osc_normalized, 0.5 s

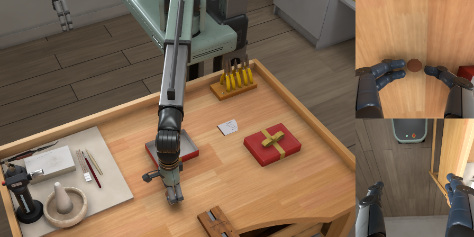R 481 49 282, 0 0 -100, 0 100 0, 126, tips 0 -75 146, 12 74 147, -12 74 147. L 391 740 7, 0 0 -100, -10 -99 0, 34, tips 0 27 130, 12 -25 130, -12 -25 130. Camera 733 1488 1191, -31 -62 -72, -89 45 -1

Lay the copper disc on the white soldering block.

[0.000, 0.000, 0.000, 0.000, 0.000, 0.000, -1.00, 0.000, 0.000, 0.000, 0.000, 0.000, 0.000, 0.000, 0.000, 0.000, 0.000, 0.003, -0.026, 0.000, 0.000, 0.000, 0.48, 0.000, -0.012, -0.001, 0.000, 0.013, 0.000, 0.000, 0.014, 0.000]
